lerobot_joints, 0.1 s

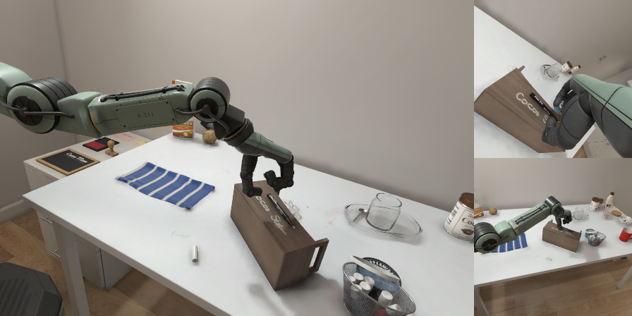R joints 25 68 38 10 -62 -34, 894 -332 169, 12 -24 -96, 99 7 11, 16, tips 22 31 129, 23 81 131, 8 52 89, -13 49 80. Torso joints 459. Camera 619 -789 510, 33 83 -44, 94 -31 12
{"j1.pos": 24.5, "j2.pos": 68.4, "j3.pos": 38.1, "j4.pos": 9.7, "j5.pos": -62.0, "j6.pos": -33.5, "grip.pos": 14, "thumb_x.pos": 22.1, "thumb_y.pos": 31.4, "thumb_z.pos": 129.0, "index_x.pos": 23.0, "index_y.pos": 81.3, "index_z.pos": 130.7, "middle_x.pos": 8.1, "middle_y.pos": 52.5, "middle_z.pos": 89.4, "ring_x.pos": -13.4, "ring_y.pos": 48.7, "ring_z.pos": 79.6, "t1.pos": 458.8}

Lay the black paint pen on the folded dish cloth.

{"j1.pos": 24.4, "j2.pos": 69.0, "j3.pos": 36.6, "j4.pos": 8.4, "j5.pos": -59.9, "j6.pos": -32.1, "grip.pos": 15, "thumb_x.pos": 22.1, "thumb_y.pos": 31.3, "thumb_z.pos": 128.9, "index_x.pos": 23.0, "index_y.pos": 81.3, "index_z.pos": 130.7, "middle_x.pos": 8.1, "middle_y.pos": 52.5, "middle_z.pos": 89.5, "ring_x.pos": -13.4, "ring_y.pos": 48.7, "ring_z.pos": 79.7, "t1.pos": 458.8}
